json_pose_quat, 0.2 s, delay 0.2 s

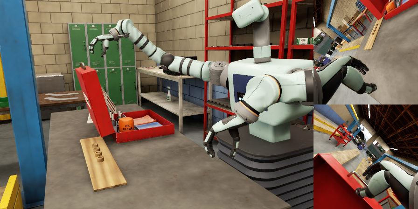R 619 -504 432, 38 1 -93, 93 2 38, 35, tips 13 15 104, 18 63 105, 3 63 105. L 428 262 166, 0 0 -100, -83 56 0, 38, tips 13 -14 105, 18 -65 105, 3 -65 105. Base. Camera 823 778 448, -36 -91 -22, -93 38 -3
{"right": {"position": [0.619, -0.504, 0.432], "rotation": [0.133, 0.688, 0.700, 0.139], "gripper": 0.035, "thumb": [0.013, 0.015, 0.104], "index": [0.018, 0.063, 0.105], "middle": [0.003, 0.063, 0.105]}, "left": {"position": [0.428, 0.262, 0.166], "rotation": [0.001, -0.467, 0.884, -0.002], "gripper": 0.038, "thumb": [0.013, -0.014, 0.105], "index": [0.018, -0.065, 0.105], "middle": [0.003, -0.065, 0.105]}, "base": [0.000, 0.000, 0.000]}

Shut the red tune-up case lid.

{"right": {"position": [0.655, -0.527, 0.432], "rotation": [0.139, 0.695, 0.691, 0.142], "middle": [0.003, 0.064, 0.106]}, "left": {"gripper": 0.039, "index": [0.018, -0.065, 0.106], "middle": [0.003, -0.064, 0.105]}}
